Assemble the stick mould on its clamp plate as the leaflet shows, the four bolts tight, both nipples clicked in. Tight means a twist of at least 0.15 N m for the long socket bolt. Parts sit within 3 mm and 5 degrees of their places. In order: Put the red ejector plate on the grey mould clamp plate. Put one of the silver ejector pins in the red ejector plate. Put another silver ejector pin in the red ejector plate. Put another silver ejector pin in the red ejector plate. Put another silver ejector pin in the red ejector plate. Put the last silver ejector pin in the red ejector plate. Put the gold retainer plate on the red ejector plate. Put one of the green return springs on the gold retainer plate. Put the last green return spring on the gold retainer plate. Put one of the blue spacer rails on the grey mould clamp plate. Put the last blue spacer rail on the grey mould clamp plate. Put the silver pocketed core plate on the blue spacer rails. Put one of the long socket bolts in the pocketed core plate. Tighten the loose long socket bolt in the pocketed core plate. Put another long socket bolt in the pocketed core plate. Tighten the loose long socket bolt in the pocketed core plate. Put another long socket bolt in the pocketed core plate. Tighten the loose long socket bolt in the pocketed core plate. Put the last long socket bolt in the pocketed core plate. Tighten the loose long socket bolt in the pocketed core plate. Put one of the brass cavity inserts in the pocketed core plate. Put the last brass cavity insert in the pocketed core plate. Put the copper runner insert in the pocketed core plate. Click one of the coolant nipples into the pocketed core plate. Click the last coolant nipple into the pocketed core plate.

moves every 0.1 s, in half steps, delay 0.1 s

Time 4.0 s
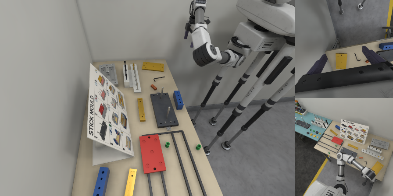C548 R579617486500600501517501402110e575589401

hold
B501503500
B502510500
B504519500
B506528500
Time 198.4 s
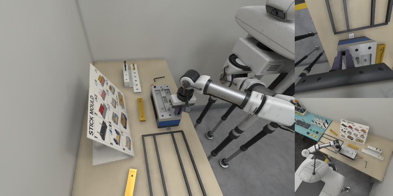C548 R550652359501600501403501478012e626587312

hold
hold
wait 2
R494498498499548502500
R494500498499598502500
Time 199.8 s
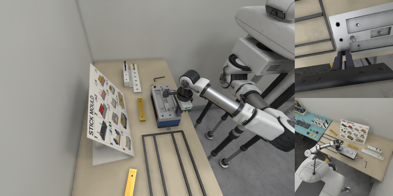C548 R550652359501600499502501600012e622607306

R494498500501628502500e500502500
R496498501501628502500e504492501
R496498501499628502500e500496500
R496498501499628502500
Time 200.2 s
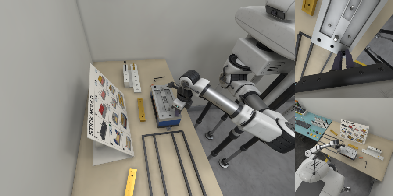C548 R549652359500600500577500564012e622606306

R496498501501628502500e500502500
R496498501501628502500e500504500
R496500501501628502500e502498501
R496500501499628502500e500498500
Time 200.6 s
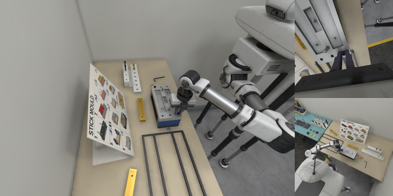C548 R550652360500600500598500483012e622608306

R496500501499628502500
R496500501499628502500e500498500
R496500501501628502500e499498502
R496498501501628502500e502498501
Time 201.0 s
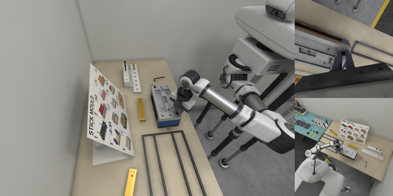C548 R550652360500600500551501414012e622607306

R496498501499628502500e500498500
R498498501499622502514
R498498501499586502509
R498498501499546502500
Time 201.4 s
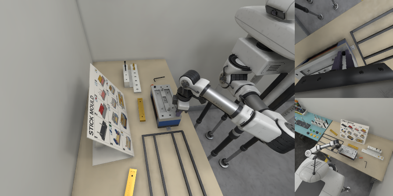C548 R550652360500600501477501403012e621609306

hold
hold
R500500500500502500500
hold
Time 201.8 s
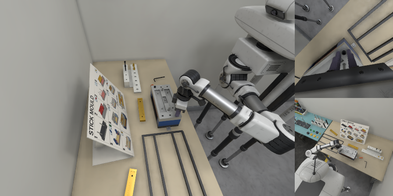C548 R550652360500600500470500405021e621610306

hold
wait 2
R498500499500452500500e506480502
R498500499502404501500
R500500500502376501500
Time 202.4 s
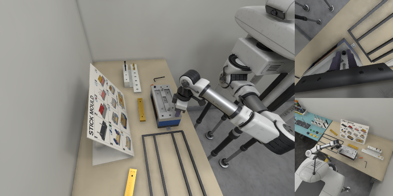C548 R550652360500600500489500401021e622606307

R500500500500376500500
R500500500501374498500e512448509
R500500500502374501500
R500500500502374501500
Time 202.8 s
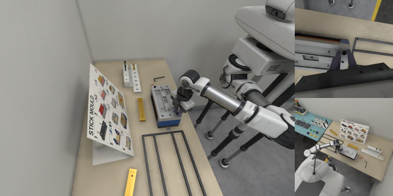C548 R549652360499600500568501427021e624597308

R500500500500376500500
R500500500501374498500
R500500500500374500500e504478507
R500500500502374501500e505490503
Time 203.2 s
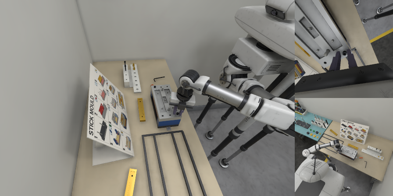C548 R549652360500600500600500505021e626588311

R500500500502376501500e501508498
R500500500500374500500e502496501
R499500502500374500500e499506498
R500500500500374500500e499506498
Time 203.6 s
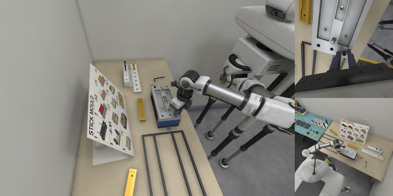C548 R549652360499600500561501579021e626589311

R500500500500376500500e499508498
R500500500500376500500e498502499
R500500500500374500500e500502500
R500500500502374501500e503490505
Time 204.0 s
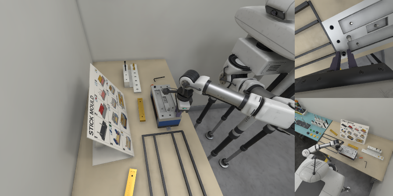C548 R549652359500600499480500598021e626590311

R500500500502374501500e504498501
R500498500500374500500e501502498
R500500500501374498500e497508497
R500500500501374498500e496502499
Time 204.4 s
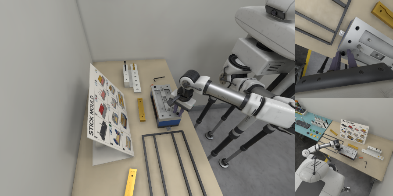C548 R550652359500600500412500547021e626589311

R500500500500382500479e499504498
R500500500500418500500
R500502500500458500500
R500500500500484500500
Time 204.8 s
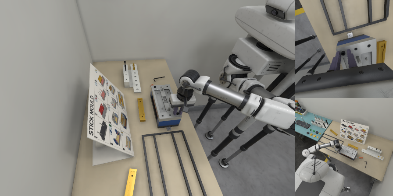C548 R550652359500600501402500481020e626589311

hold
hold
hold
hold
R496500499500550500500
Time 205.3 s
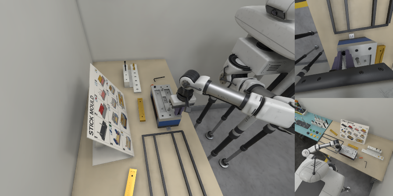C548 R550652359500600500403501477012e626589311

R496500499499598502500
R496498499499626502500e490554485
R496498499499626502500
R496498501499628502500
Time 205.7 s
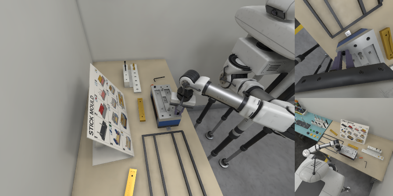C548 R550652359501600500408501538012e624597308

R494498500501628502500
R494498500501628502500e486554490
R494500500501628502500
R494500498501628502500e497520497
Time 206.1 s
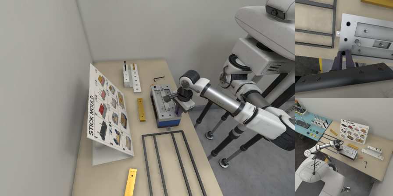C548 R550652359501600500469501595012e622607306

R494500498501628502500e500504500
R494500500499628502500
R496500501499628504500e502498501
R496500501501628502500
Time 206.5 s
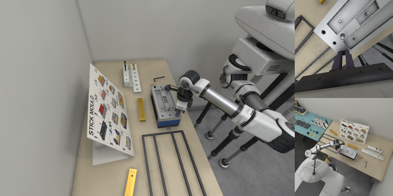C548 R550653359501600499553500585012e621608306

R496500501501628502500e504494501
R495500503499628502500e500496500
R495500503501628502500
R495500503501628502500e498500501
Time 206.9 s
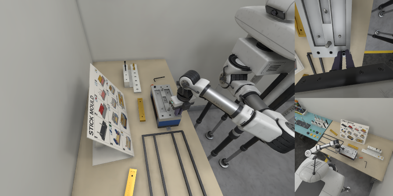C548 R550653360500600499599500515012e622608306

R495500503502628501500
R495500503499628502500e500496500
R495500503499628502500e500496500
R497498503499628502500
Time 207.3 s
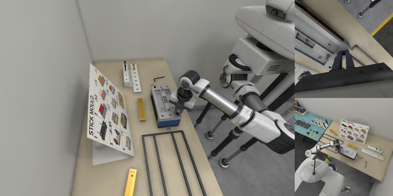C548 R550653360500600500576500435012e622607306

R497498503501628502500e502498501
R498500501502628501500e502496501
R498500501500620500515
R498500501499586502509
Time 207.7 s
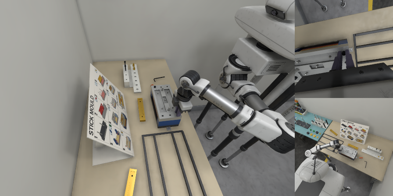C548 R550653360500600501499501400012e621608306

R496500501499546502500
hold
R500500500500506500500
R500500500
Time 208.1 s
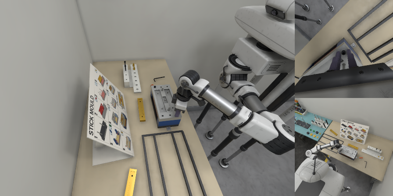C548 R550653360500600500470500405021e621610306

hold
hold
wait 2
R500500500500452500500
R500500500500404500500
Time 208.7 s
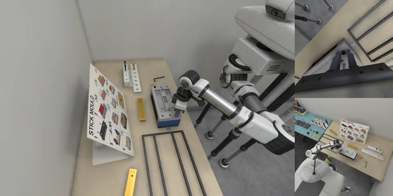C548 R550653360500600501471501404021e621609306

R500500500500378500500
R500500500502376501500
R500500500502376501500
R500498500502376501500
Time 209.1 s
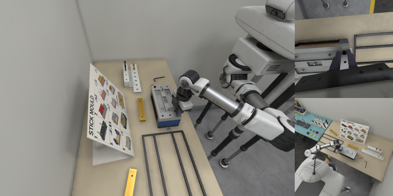C548 R549653360499600501551501414021e623601307

R500498500501376498500e509446513
R500500500501376498500
R501500498500376500500
R501500498502376501500e513462514
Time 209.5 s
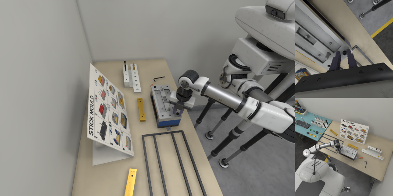C548 R549653360500600500598500482021e625591310

R501500498502376501500e507486506
R500500500500376500500e502496501
R499500502500376500500e499506498
R501500502500376500500e500498500
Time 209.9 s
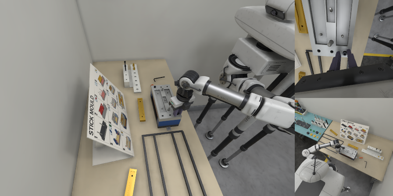C548 R549653359500600500578501562021e626589311

R501500502500376500500e501504498
R500500500500376500500e502496501
R500500500500376500500e501504498
R500498500500374500500e502498501
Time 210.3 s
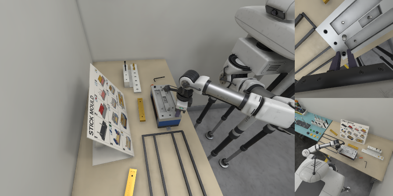C548 R549653359500600500504500600021e626589311

R500500500500374500500e501504498
R500500500500376500500e502498501
R500500500502376501500e502504499
R500500500502376501500e502498501
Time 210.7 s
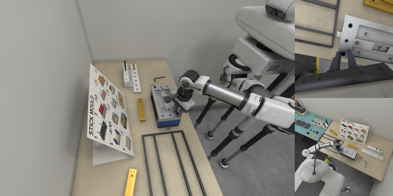C548 R549653359500600500427500568021e626589311

R500500500500376500500e499504498
R500500500501382498479
R500500500501418498500
R501500498500458500500
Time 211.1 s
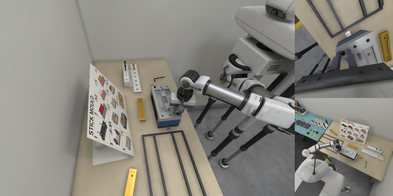C548 R550653359500600501400500493021e626587312

R500500500500486500500
hold
hold
hold
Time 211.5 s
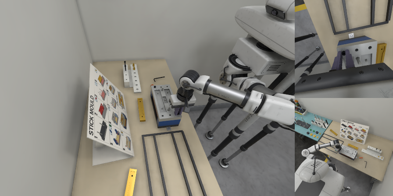C548 R550653359501600501402501482012e626586312

hold
R496500499499550502500
R496500499499598502500e492548483
R496500501499626502500
R494500500501628502500
